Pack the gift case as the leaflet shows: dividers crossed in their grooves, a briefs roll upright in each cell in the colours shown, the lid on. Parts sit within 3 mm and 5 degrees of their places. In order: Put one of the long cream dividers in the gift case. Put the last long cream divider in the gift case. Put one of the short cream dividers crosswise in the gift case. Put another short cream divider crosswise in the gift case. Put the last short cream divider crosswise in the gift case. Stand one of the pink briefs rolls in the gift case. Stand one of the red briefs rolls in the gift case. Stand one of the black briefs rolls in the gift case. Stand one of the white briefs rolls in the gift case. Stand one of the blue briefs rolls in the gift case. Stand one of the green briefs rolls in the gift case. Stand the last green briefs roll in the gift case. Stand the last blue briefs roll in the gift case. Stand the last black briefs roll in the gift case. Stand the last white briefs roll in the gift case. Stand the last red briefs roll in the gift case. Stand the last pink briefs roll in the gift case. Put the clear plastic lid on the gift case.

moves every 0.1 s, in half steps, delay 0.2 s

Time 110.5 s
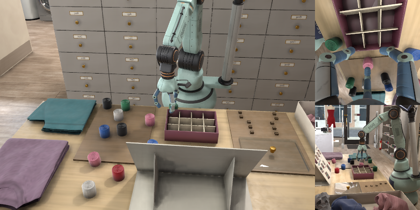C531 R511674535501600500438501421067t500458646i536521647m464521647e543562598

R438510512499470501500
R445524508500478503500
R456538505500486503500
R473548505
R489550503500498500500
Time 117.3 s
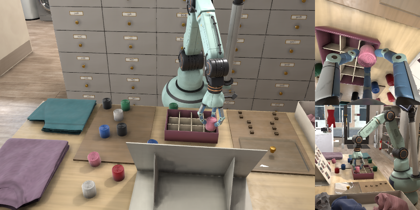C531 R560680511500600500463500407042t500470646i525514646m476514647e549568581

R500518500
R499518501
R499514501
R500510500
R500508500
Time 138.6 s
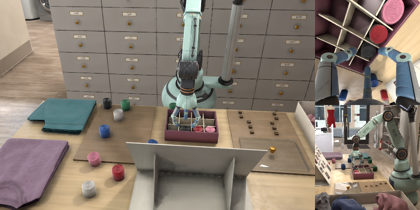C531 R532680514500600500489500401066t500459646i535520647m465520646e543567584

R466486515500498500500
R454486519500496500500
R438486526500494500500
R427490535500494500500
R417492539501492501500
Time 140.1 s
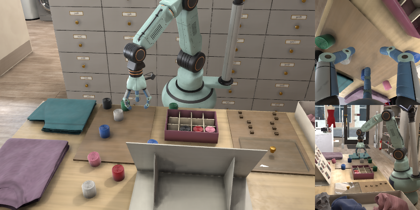C531 R473674541501600500510500400068t500458646i536521646m464521646e530567589

R421512538501494501500
R434524531
R451536522
R475546512
R492550503
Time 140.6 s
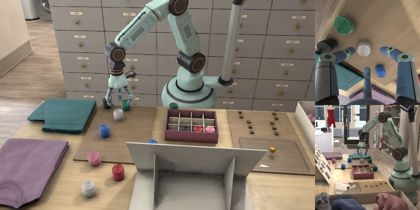C531 R453680550501600500514500401068t500458646i536521646m464521646e518571586

R500546500
R503540500
R501530499
R501520499
R503510500
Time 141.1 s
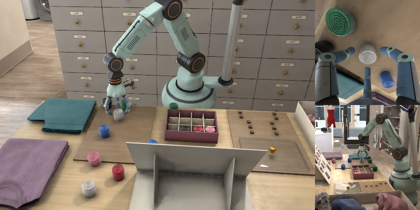C531 R453691550500600500514500401068t500458646i536521646m464521646e513575583

hold
R500500500
hold
Rt500504500i496498500m504498500
hold
Rt500504500i496498500m504497500
Rt500504500i496497500m504497500
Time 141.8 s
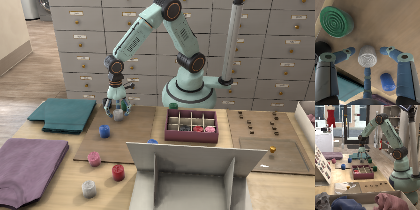C531 R453692550500600500514500401063t500461646i534520647m466520646e513575582

Rt500504500i496497500m504497500
Rt500504500i496497500m504498500
Rt500504500i496498500m504498500
Rt500504500i496498500m504498500
Rt500504500i496498500m504498500
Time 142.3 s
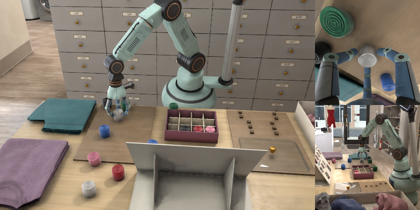C531 R453692550500600500514500401050t500466646i529516646m472516646e513575582

Rt500504500i496498500m504498500
Rt500504500i499500500m500501500
Rt500501500i498499499m502499499
Rt500503499i494496498m507496498
Rt500506498i489493496m511493496
Rt500508497i488493495m512493495
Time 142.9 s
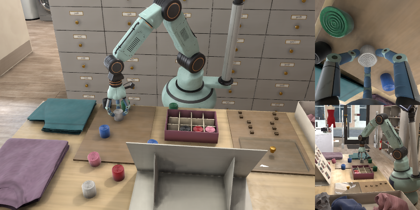C531 R453692550500600500514500401044t500470647i526515647m474515647e513575582

Ri488494496m511494496
Ri489495496
hold
hold
R500486500
R500472500
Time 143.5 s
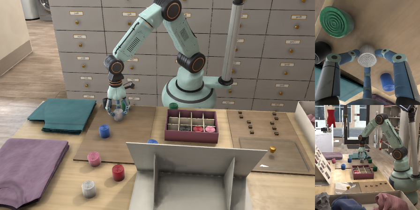C531 R453692550500600500514500401042t500471646i525514646m475514646e513575582

R499456501
R500444500
R510434496
R525434488
R553448474
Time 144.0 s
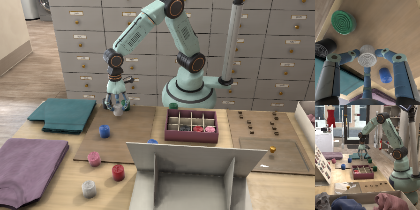C531 R454679550500600500514500401042t500471646i525514646m475514646e519571586

R576468459
R588480452500498500500
R591486449
R590490451
R588494452
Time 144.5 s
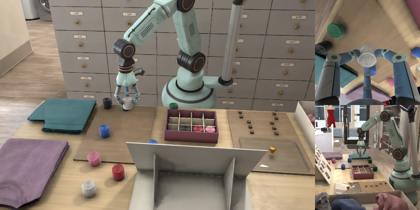C531 R471670541499600500515500401042t500471646i525514646m475514646e532566590

R587496451
R587498451
R583500452
R580504455
R573508459
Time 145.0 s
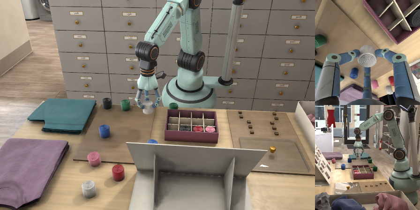C531 R495669528499600500515501401042t500471646i525514646m475514646e539565591

R565510465
R558514469
R549518475499498499500
R537524483
R525528488
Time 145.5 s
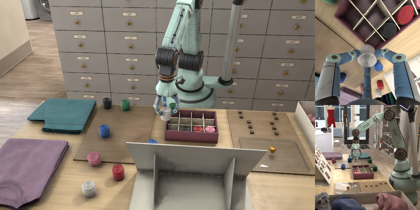C531 R513672518499600500515500401042t500471646i525514646m475514646e541566588

R513526493
R504520499
R501520499
R499524499
R499524499m512496496
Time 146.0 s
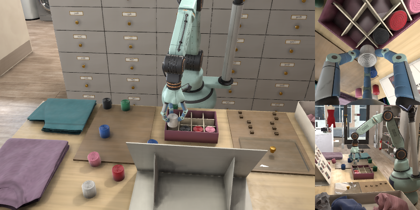C531 R518678515500600500515500401042t500471646i525514646m475514646e540567584

R500522500
R500520500
R500518500
R500514500
R500512500
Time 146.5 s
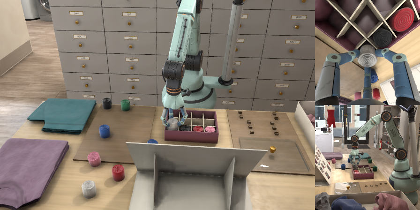C531 R518684515500600500515500401042t500471646i525514646m475515646e539569581

hold
hold
hold
R501502501t500505498i491497497m508496497
R501504501t500503499i493498498m506497498
Ri494499499m505498499
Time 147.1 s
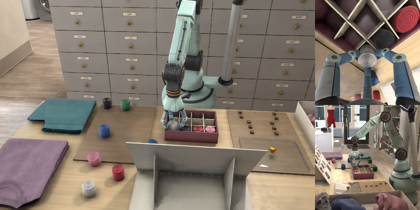C531 R518686515500600500515500401042t500471646i525514646m475515646e539569580

Rt500502500i496499499m504498499
Rt500501500m504499499
Ri497499499m504499499
hold
Rt500501499m503499499
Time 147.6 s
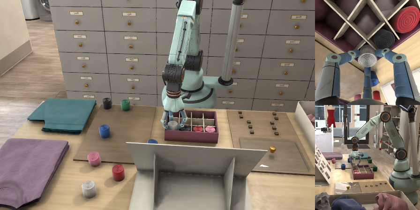C531 R518687515500600500515500401044t500471646i526515647m474515647e539569580

Ri497499499
hold
Rt500501500i498499499m502500499
Rt500500501i499500500m501500500
Rt500499500i501501500m499501500
Rt500497500i502501500m498501500
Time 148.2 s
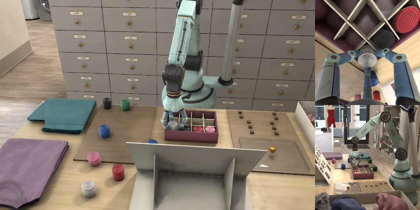C531 R518687515500600500515500401044t500470646i526515646m474515646e539569580

Ri502501500
Rt500499500
hold
hold
Rt500501500i497498499m502499500
